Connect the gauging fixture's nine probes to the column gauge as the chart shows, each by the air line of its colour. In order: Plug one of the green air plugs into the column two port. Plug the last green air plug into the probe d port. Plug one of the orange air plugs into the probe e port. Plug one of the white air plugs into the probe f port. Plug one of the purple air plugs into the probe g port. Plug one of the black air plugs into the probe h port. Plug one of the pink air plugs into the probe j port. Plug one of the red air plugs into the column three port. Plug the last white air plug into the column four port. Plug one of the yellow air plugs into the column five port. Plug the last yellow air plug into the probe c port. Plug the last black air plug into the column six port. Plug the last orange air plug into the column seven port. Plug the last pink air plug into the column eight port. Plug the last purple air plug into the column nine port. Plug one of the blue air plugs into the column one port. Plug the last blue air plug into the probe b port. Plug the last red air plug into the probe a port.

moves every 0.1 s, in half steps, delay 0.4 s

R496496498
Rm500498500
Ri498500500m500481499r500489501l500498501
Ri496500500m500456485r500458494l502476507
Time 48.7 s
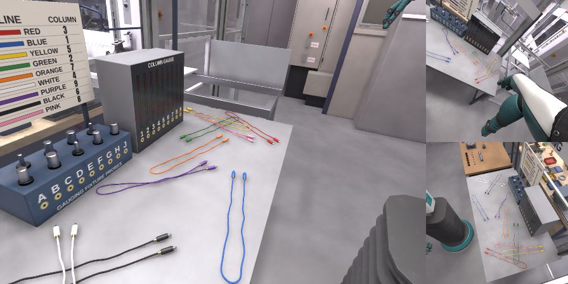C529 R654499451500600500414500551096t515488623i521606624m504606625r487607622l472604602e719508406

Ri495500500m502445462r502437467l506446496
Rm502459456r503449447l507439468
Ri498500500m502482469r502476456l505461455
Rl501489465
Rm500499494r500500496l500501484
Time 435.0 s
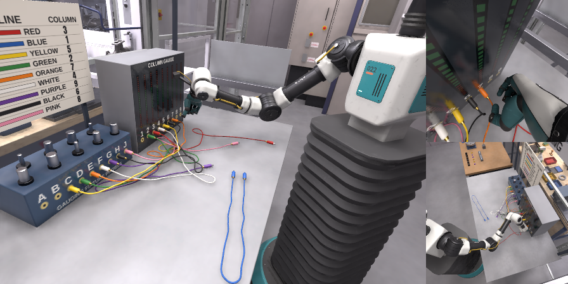C529 R476610498471593476497524597010t517529606i518565608m507543574r490540566l479540558e569586487

R523492490494462482500
R522492489493462484500
R522494489495462487500
R524494488495462487500
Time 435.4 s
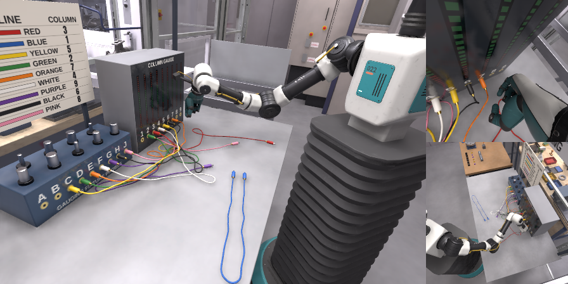C529 R481609496490594469476528593010t517529606i518565608m507543574r490540566l478539559e569584491

R524494488495460487500
R524494488495460487500
R524494488494460489500
R525496486492460488500
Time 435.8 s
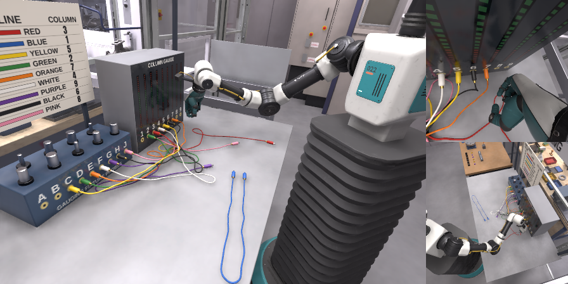C529 R486608494508593465456535583010t517529606i518565608m507543574r490540566l478539559e569583495

R524494488491460490500
R525496486493460491500
R525496486493460491500
R525498486491460490500
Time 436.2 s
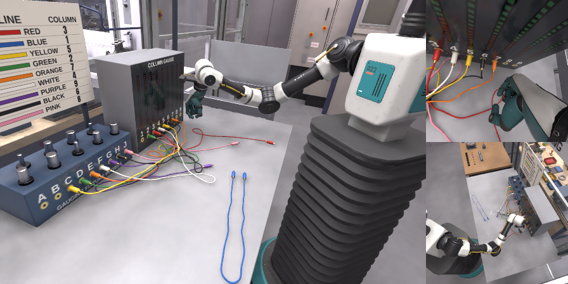C529 R491608492526591466439542567010t517529606i518565608m507543574r490540566l478539559e570582499

R525496486490460492500
R525498486490460494500
R525498486490460494500
R525498486490460494500
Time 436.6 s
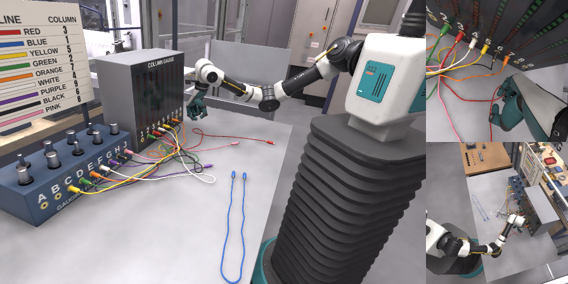C529 R496608490541587471426550546010t517529606i518565608m507543574r490540566l478539559e571581502

R525498486489460495500
R526498485489462495500
R526498485489462495500
R523498486488462497500
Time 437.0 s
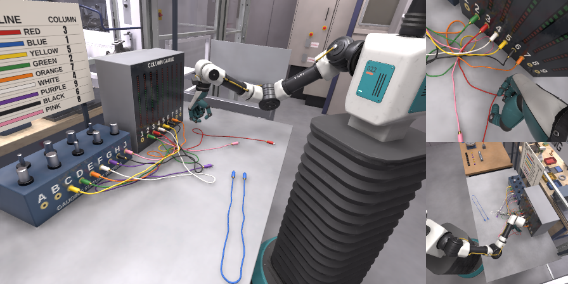C529 R501608488552582478420556521010t517529606i518565608m507543574r490540566l478539559e571580504

R523498486486460497500
R523500486486460498500
R525500486486460498500
R525500486486462498500
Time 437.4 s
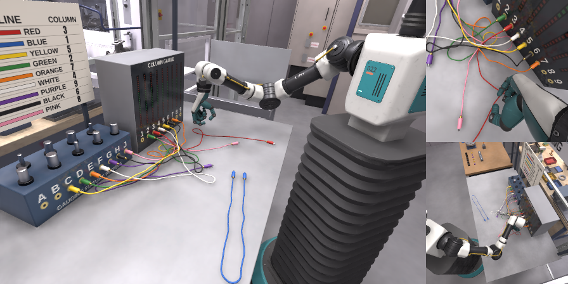C529 R506608485559579487420559495010t517529606i518565608m507543574r490540566l478539559e572580506

R525500486484462498500
R522500488483462499500
R522500488482462501500
R522502488482462501500
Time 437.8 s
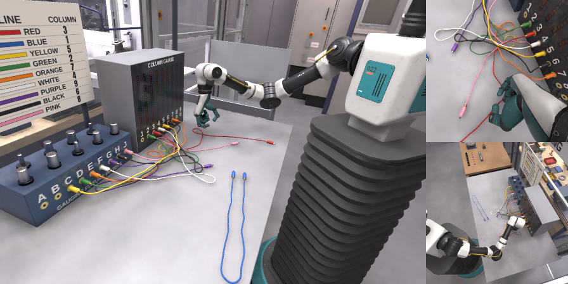C529 R510609483563578496426558467010t517529606i518565608m507543574r490540566l478539559e573579507

R522502488480464501500
R521502487480464501500
R520500489480464502500
R520502489477466503500
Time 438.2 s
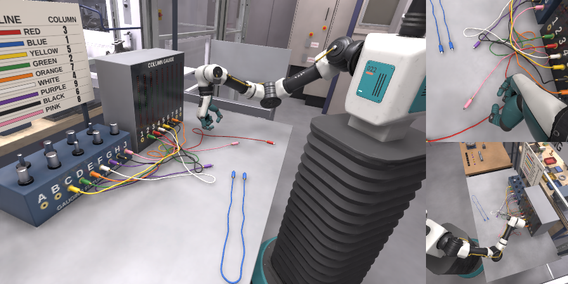C529 R514610481563578504438553443010t517529606i518565608m507543574r490540566l478539559e574579509

R519502491474468505500
R519504491472470506500
R518502492470472505500
R518502492468474504500
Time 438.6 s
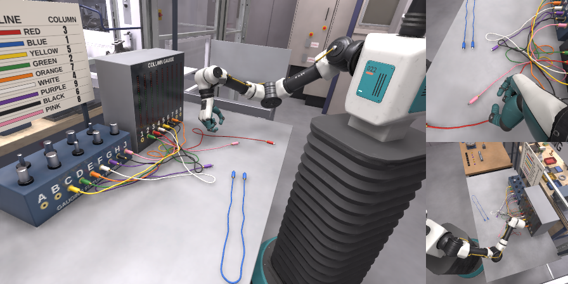C529 R518611479561579509454544423010t517529606i518565608m507543574r490540566l478539559e574579509

R516504492468474504500
R516506492470472505500
R516506492472470504500
R519508491478470502500
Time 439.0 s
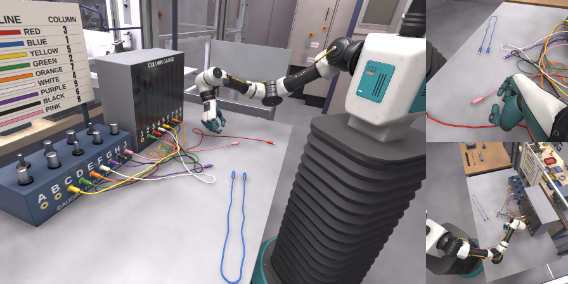C529 R521612477556583505470526408010t517529606i518565608m507543574r490540566l478539559e576578512

R521512491483474499500
R518514492489480500500
R514512497
R510508497
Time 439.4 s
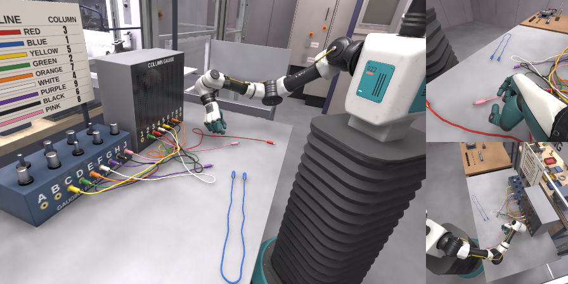C529 R524614476554584499489506401010t517529606i518565608m507543574r490540566l478539559e576578513

hold
hold
hold
R525514497
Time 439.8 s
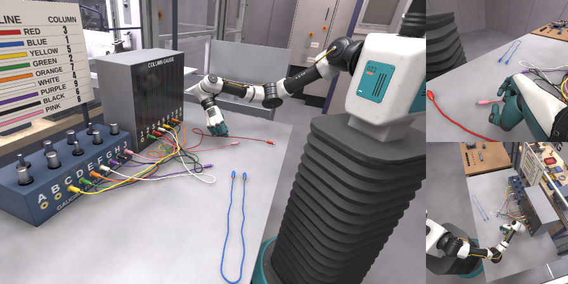C529 R526617475554584500500499400010t517529606i518565608m507543574r490540566l478539559e576580510

R545532495
R552542493
R542540493500500500500
R528534496
R514526497
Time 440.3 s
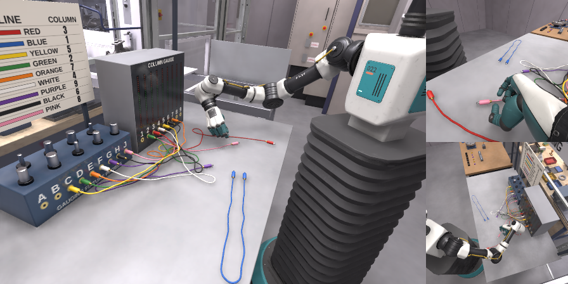C529 R528618475554584500500500400010t517529606i518565608m507543574r490540566l478539559e578580511

R505516498
R503512499
hold
hold
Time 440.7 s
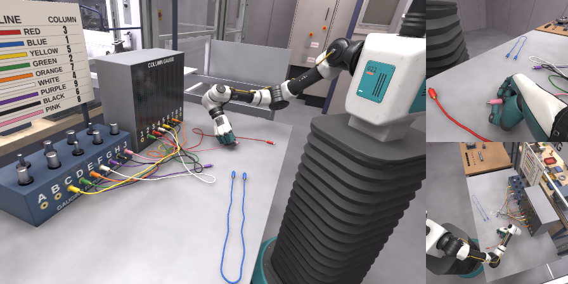C529 R536627474554584500500500400010t517529606i518565608m507543574r490540566l478539559e585583514

Rm499500501
Rt500505500i501495500
R502504496
R499502493
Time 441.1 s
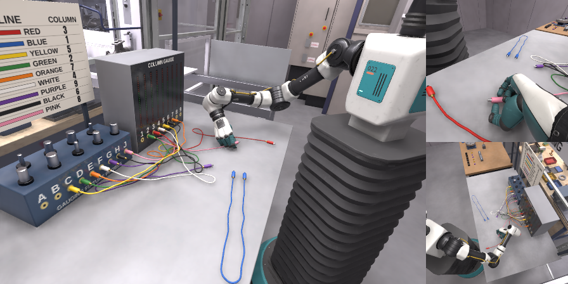C529 R536628474553585499500499400010t518529606i518565608m507543574r490540566l478539559e585584514

Ri500495500
R500500496t500500499i500498499m500501500l501500500
Rt500505497i501493496m500500498r500501498l501501498
R501498498t501510495i502489494m501500497r500500497
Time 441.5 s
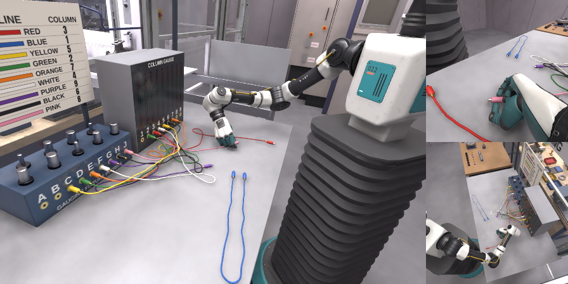C529 R536629474553585499500499400005t518532606i518561608m506543574r490540565l478539559e585584514

R501494498t501511495i502489494m501500497r500500497l501500497
R501488498i502490495m500500497r500500497l501500498
R501474498t501511495m500500497r500500497l501500498
R503456499t500507497i501493497m500500497r500500497l500500498
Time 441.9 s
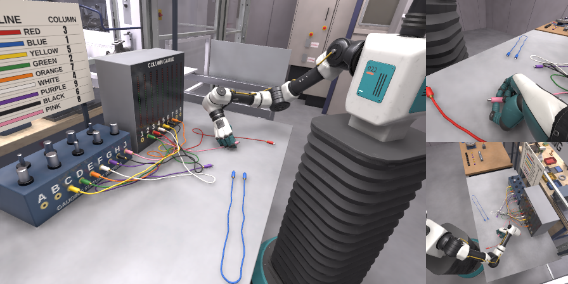C529 R536628473553585499500499400003t518533606i518559607m506543573r490540565l479539559e585584513

R502442501t500504499i500496499m500500497l500500498
R503440499m500500497r500501497l500500498
R501458498m500500497l500501498
R503480499i501495498m500500497l500501498
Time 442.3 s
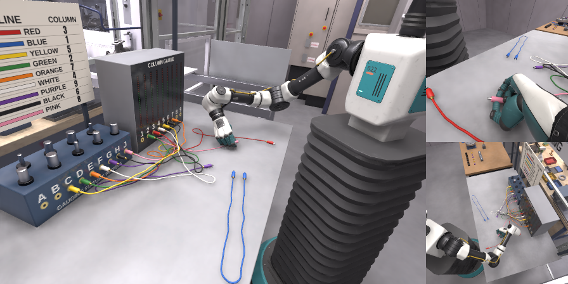C529 R536627473554584500500500400001t518535605i519557606m506543569r490540561l479540555e585584514

R503494499
Rm500501499r500501499l500501499
hold
hold
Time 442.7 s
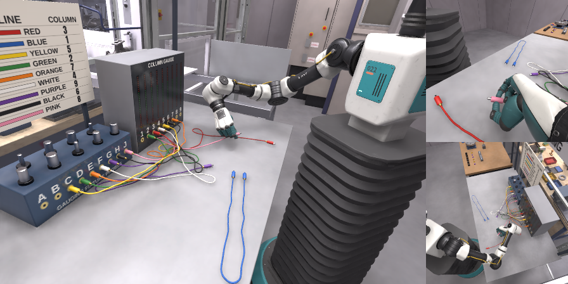C529 R536617473554584500500500400002t518534606i518558607m507543565r490540558l479540553e584579519

Rm500501499r500501499
R501498498
hold
R501498498
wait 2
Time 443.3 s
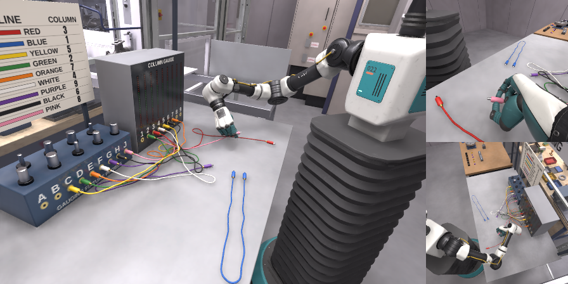C529 R536616473554584500500500400003t518534606i519558608m507545563r490542556l478541551e584578519

R493480501504506502500
R484462507507514503500
R480454511516522504500
R479458513524526505500
R480464511529528508500
R479468509532526507500
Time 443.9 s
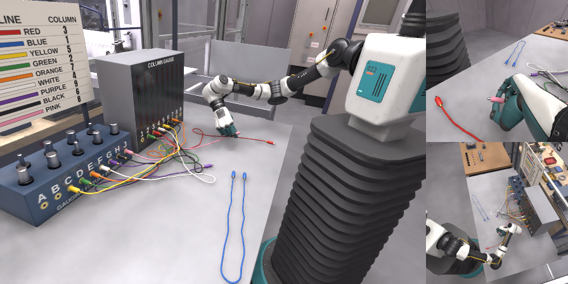C529 R536616473554584500499500400003t518534606i519558608m507545562r490542556l478542551e583578519

R479472509533524505500
R479472509533522505500
R478472511533524505500
R478472511531526504500
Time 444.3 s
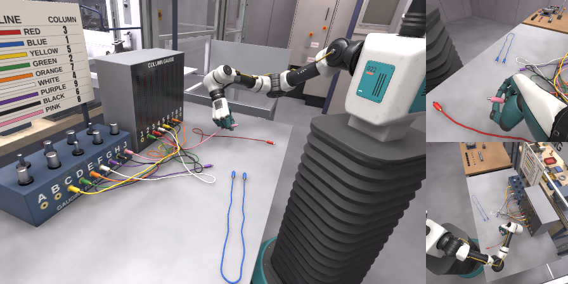C529 R531608476551586503482514403003t518534606i519558608m507545562r490542556l478542551e583571525

R478472512526530504500
R478474512524534505500
R477474514520536508500
R477474514518536508500
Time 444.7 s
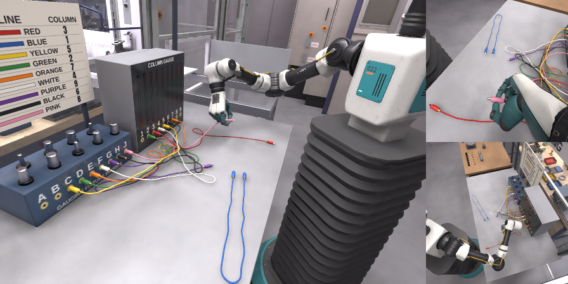C529 R527603479550586514466534412003t518534606i519558608m507545562r490542556l478542551e581571523

R476474516516536509500
R475478514514538508500
R475480514512538507500
R475480514512540507500
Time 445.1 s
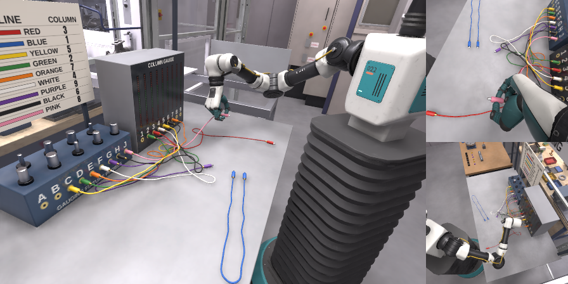C529 R522598482550585517447546429003t518534606i519558608m507545562r490542556l478542551e578571522

R477480514512538507500
R477482514510538508500
R477484514508538508500
R476486516508540508500
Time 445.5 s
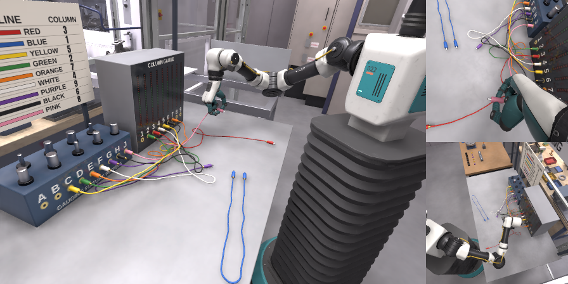C529 R516594485550586512429549449003t517534606i519558608m507545562r490542556l478542551e577570521

R479486515507540509500
R479488515507540509500
R479488513505540509500
R478490512505540509500
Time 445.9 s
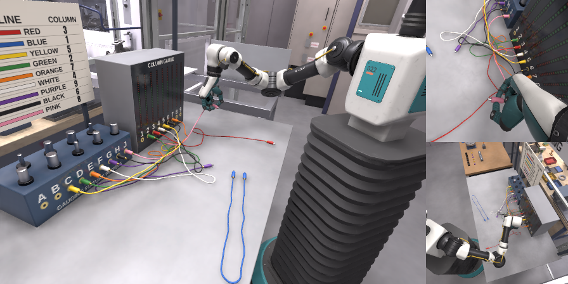C529 R511591487548588505416547473003t517534606i519558608m507545562r490542556l478542551e576570521

R478492512505540509500
R479494513503540510500
R481496514503540510500
R481498516503540510500
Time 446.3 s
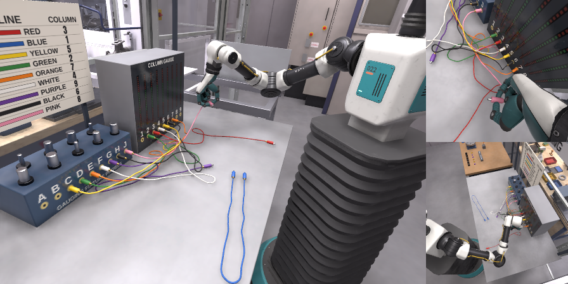C529 R506590490543590496410543499003t517534606i519558608m507545562r490542556l478542551e575570520

R481500514503540510500
R482500512501540509500
R482502512500540511500
R482504512500540511500
